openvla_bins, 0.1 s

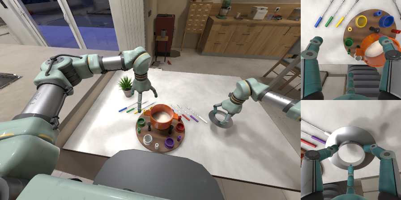R 445 107 652, 0 69 73, 59 59 -55, 69, tips 0 -42 146, 37 21 146, -37 22 146. L -44 -4 597, 0 68 73, 93 -26 25, 142, tips 0 82 146, 71 -41 146, -71 -41 146. Base. Camera 667, 0 -68 -73

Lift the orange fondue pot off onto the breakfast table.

139 137 139 128 128 128 97 128 128 128 128 128 128 128 128 128 141 134 124 128 128 128 255 128 128 128 128 128 128 128 128 128 128 128 128
